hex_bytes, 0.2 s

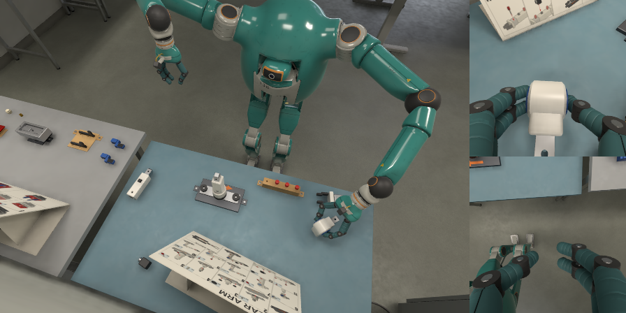R -237 664 753, 0 100 -2, -95 1 30, 24, tips 0 -21 146, 12 20 147, -12 20 147. L 301 898 260, -58 76 -29, -45 0 89, 41, tips 0 29 145, 12 -30 146, -12 -30 146. Base. Camera 967, -1 85 52, 100 1 0

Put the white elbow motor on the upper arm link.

800800800800800800CF6800800800800800800800800800878800777800800800CA1800800800800800800800800800800800800
